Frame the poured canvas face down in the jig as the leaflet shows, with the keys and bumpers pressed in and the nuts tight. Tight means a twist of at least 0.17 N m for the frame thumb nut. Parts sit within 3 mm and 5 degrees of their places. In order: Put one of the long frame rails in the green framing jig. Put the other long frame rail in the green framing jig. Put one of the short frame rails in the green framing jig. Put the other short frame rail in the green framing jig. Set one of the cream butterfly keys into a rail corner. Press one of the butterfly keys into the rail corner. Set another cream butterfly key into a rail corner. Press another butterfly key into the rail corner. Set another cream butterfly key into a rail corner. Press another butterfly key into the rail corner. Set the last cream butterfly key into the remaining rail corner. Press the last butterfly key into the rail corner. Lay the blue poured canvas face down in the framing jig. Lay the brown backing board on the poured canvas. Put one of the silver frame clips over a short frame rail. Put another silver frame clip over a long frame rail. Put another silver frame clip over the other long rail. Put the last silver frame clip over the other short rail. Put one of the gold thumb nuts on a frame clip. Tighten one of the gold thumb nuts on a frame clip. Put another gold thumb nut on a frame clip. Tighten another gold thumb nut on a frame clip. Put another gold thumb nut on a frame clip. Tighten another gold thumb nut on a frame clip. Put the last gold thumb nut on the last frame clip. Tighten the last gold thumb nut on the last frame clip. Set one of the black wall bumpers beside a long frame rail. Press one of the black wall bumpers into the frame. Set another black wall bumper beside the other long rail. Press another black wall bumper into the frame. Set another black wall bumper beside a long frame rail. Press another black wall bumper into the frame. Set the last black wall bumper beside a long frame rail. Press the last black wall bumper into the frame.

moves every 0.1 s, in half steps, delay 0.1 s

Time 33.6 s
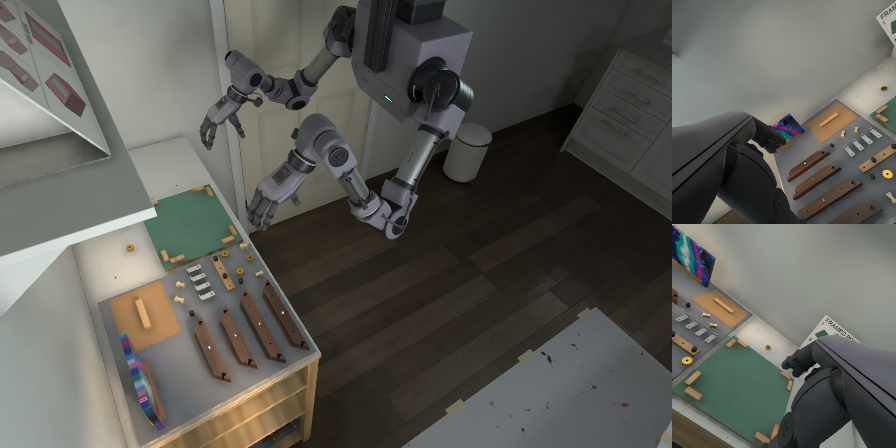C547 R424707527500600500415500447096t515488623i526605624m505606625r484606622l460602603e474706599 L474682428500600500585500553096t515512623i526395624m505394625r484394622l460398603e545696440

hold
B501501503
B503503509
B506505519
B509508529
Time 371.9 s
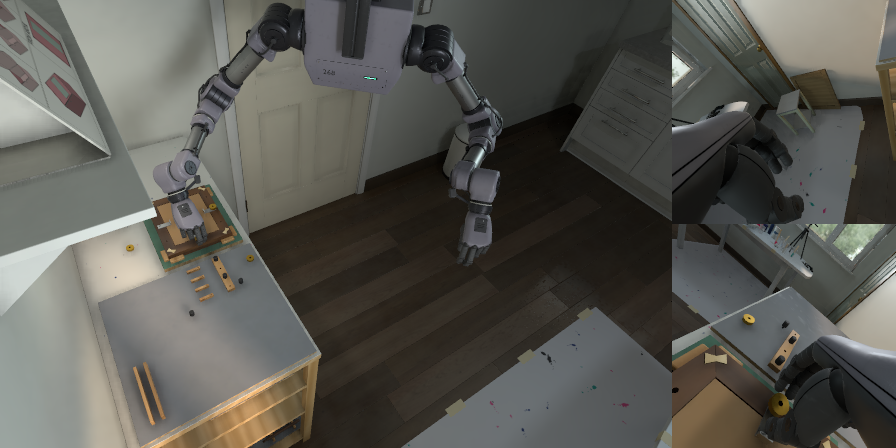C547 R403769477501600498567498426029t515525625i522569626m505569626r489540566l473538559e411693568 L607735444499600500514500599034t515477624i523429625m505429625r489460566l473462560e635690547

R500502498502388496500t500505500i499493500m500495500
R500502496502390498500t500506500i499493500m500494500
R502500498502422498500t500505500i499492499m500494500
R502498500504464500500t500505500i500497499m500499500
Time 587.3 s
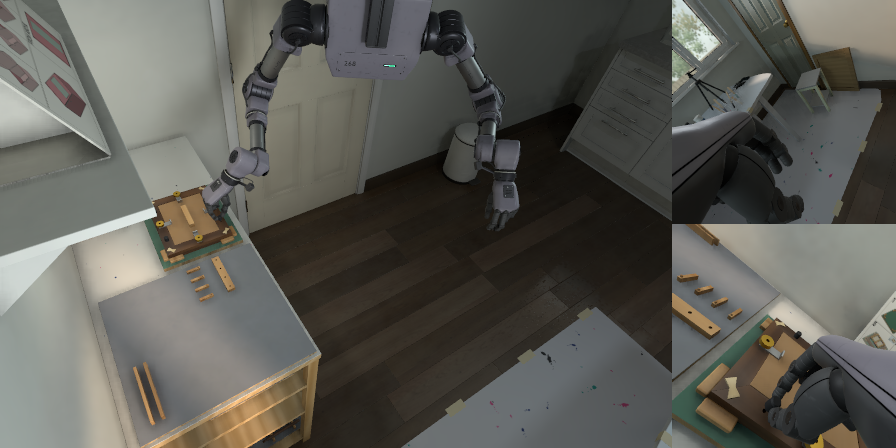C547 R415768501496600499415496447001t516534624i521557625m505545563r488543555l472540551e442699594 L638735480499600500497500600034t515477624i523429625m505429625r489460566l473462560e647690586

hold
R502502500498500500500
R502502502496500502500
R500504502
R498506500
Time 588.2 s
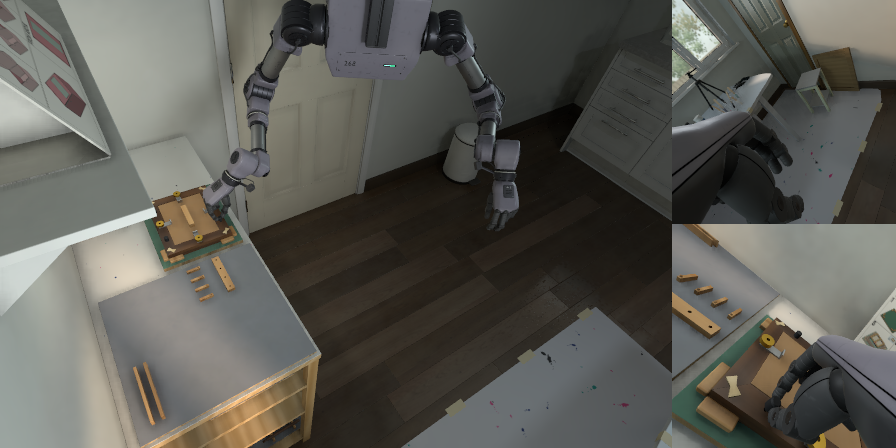C547 R415769501495600497415495447001t516534624i521557625m505545563r488543555l472540551e443700594 L638735480499600500497500600034t515477624i523429625m505429625r489460566l473462560e647690586

hold
hold
hold
R500506502497500506500t503512496i499488495
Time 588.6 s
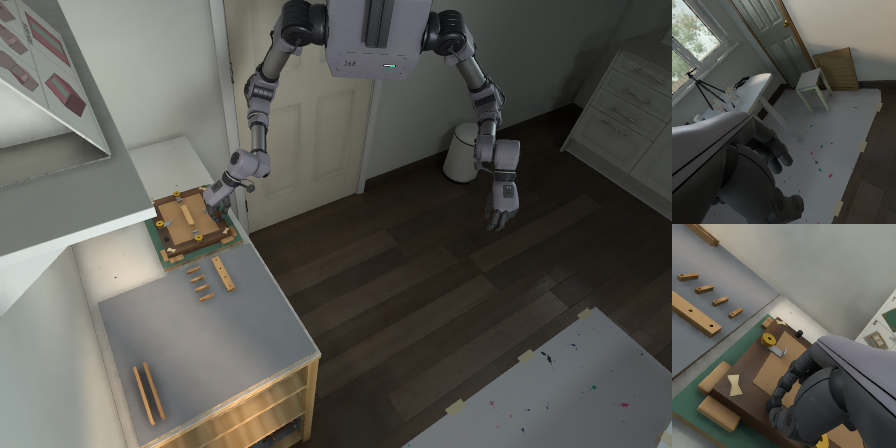C547 R415770501495600497415495447001t515535623i521557625m505545563r488543555l472540551e444700594 L638735480499600500497500600034t515477624i523429625m505429625r489460566l473462560e647690586

R502508504495500513500t503520493i498480491r500500501l500500501
R504510504t504523491i498478489
R502512502i498477489
R500514502
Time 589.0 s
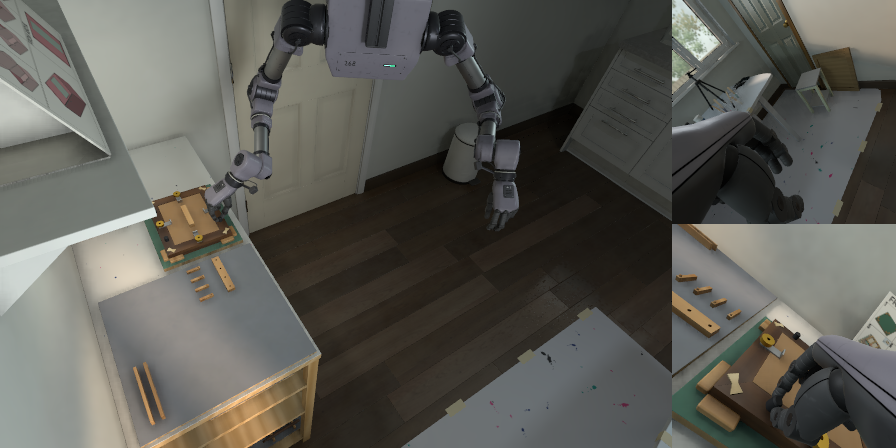C547 R415770501490599495416489447000t514536623i521556625m505545563r488543556l472540551e447701595 L638735480499600500497500600034t515477624i523429625m505429625r489460566l473462560e647690586

R502516504r500500499l500500499
R502516502
R500518502
R500518504t505520492i498477488
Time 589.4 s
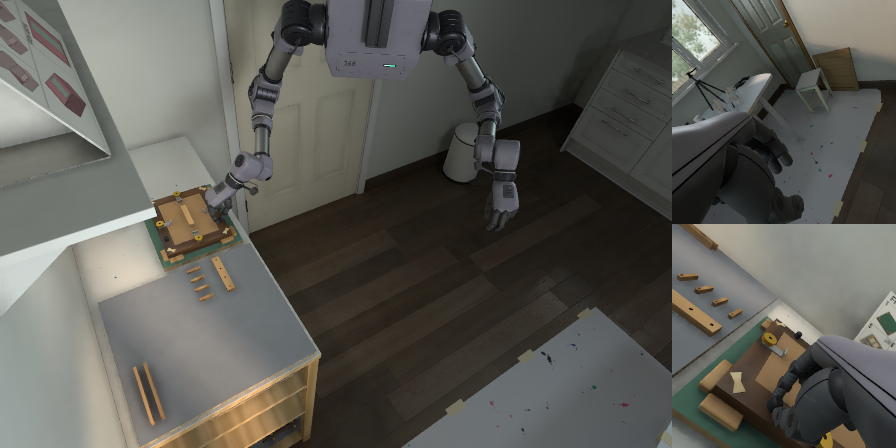C547 R416771501490599495416488447000t512537622i521556625m505545563r488543556l472540551e447702594 L638735480499600500497500600034t515477624i523429625m505429625r489460566l473462560e647690586

Rt504515495i498482492
R498510504t502505499i500494498
R499506506t501499500i500501500
R499504506
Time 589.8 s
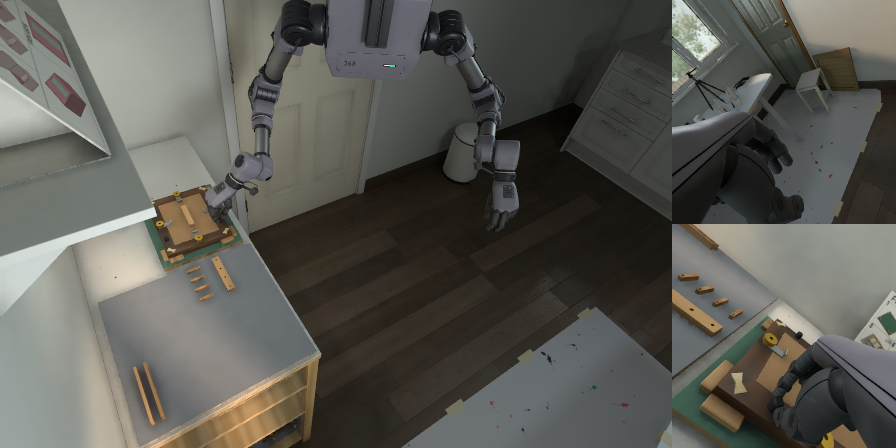C547 R416771500490599495416489447000t511537622i521557625m505545563r488543555l472540551e447702594 L638735480499600499497500600034t515477624i523429625m505429625r489460566l473462560e647690586

R498502504t500498500
R498492502i500500499
R500482500t500496501i500502500
R500474500t500496501i500503500
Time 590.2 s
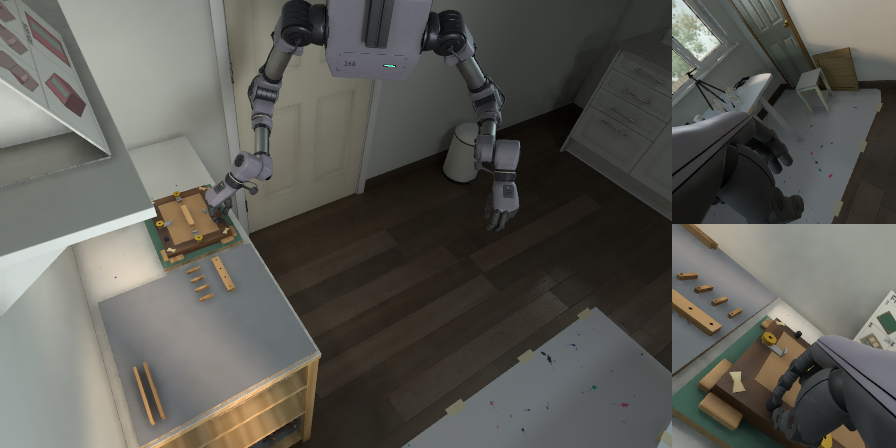C547 R416771501490599495416489447001t512536622i521559625m505545563r488543555l472540551e447702595 L638735480499600500497500600034t515477624i523429625m505429625r489460566l473462560e647690586

R500474500t500497500i500503500m500500501r500499501l500500501
R500484500t501498501i500502500m500499505r500499505l500499504
Rt502498501i500502500m500500506r500497506l501497505
Rt502498501m500500506r500498507l501498506
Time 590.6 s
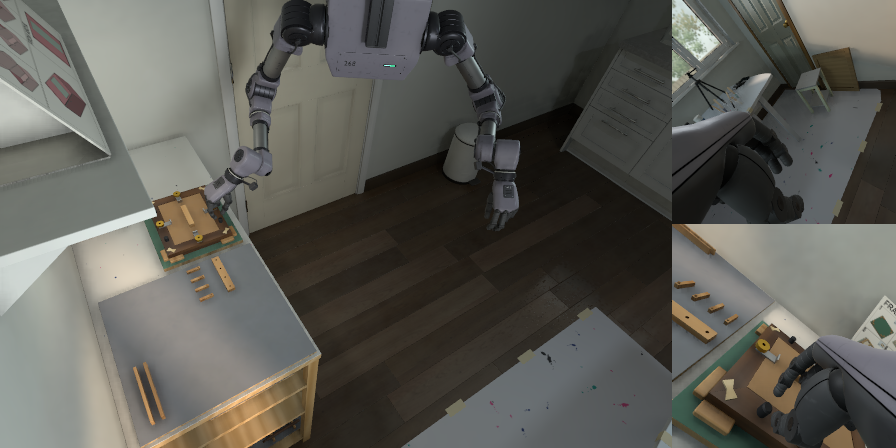C547 R416766501490599495416489447006t512532623i522562625m505544565r488542557l472540552e445700596 L638735480499600500497500600034t515477624i523429625m505429625r489460566l473462560e647690586

Rt502498501m500500506r500499505
Rr500500504l500500503
R504500500l500500502
R508500501t501502500i500499500m500500501
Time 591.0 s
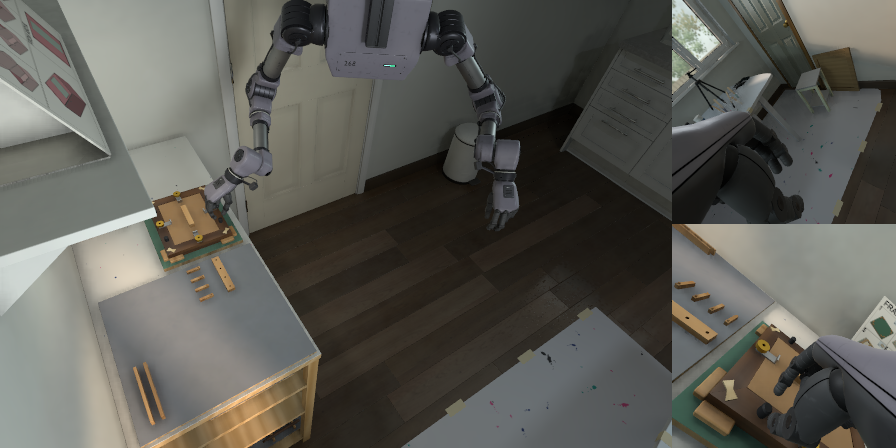C547 R416766501490599495416489447009t515529624i522564625m505544573r489540565l473538558e445700596 L638735480499600500497500600034t515477624i523429625m505429625r489460566l473462560e647690586

Rt500506500i499496500
hold
Rt500505500i500496500
R500500500t500505500i499496500
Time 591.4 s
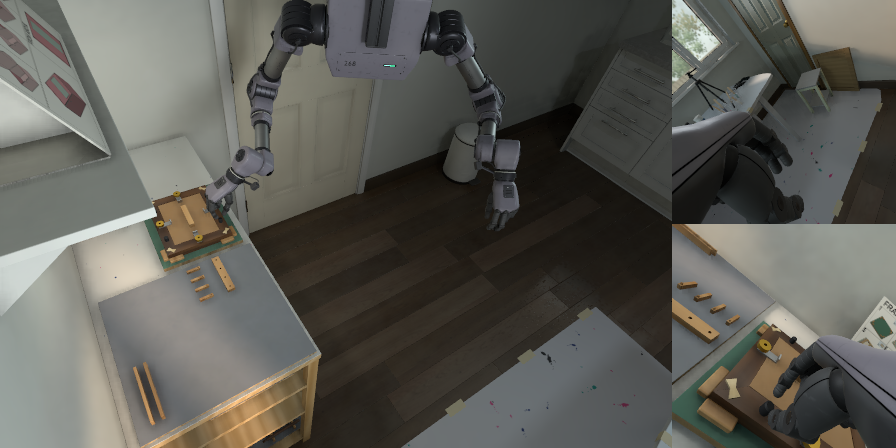C547 R417766501490599495416489447003t515534625i522560625m505544574r489540566l473538559e446700596 L638735480499600500497500600034t515477624i523429625m505429625r489460566l473462560e647690586

Rt500505500i499496500
Rt500505500i500495500
Rt500505500i499495500
Ri499495500
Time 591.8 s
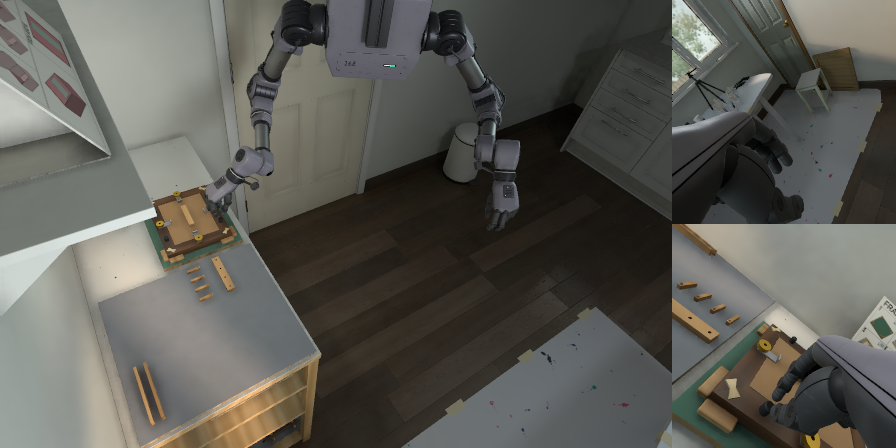C547 R417766501490599495416489447000t515540625i521556626m505544574r489540566l473538559e446700596 L638735480499600500497500600034t515477624i523429625m505429625r489460566l473462560e647690586

R500504500t500503499i500497499
R500508500t501509497i499492497m500500499r500500499l500500499
R500510502t502515495i499487494m500500497r500500497l500500497
R500508502t503517494i499484493
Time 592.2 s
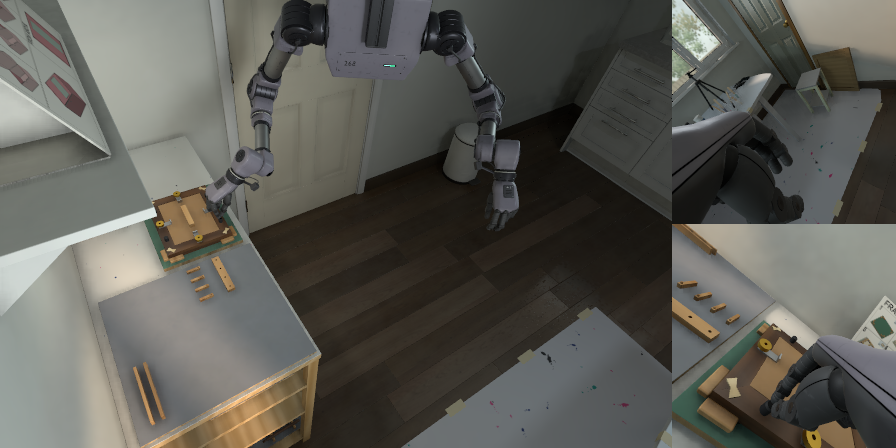C547 R417767501490599495416489447000t515542624i521552626m505544574r489540566l473538559e446701596 L638735480499600500497500600034t515477624i523429625m505429625r489460566l473462560e647690586

R500506500t503516494m500500497r500500497l500500498
R500510500t503515494m500500497r500500497l500500498
R500512502m500500497r500500497l500500498
Rm500500497r500500497l500500498
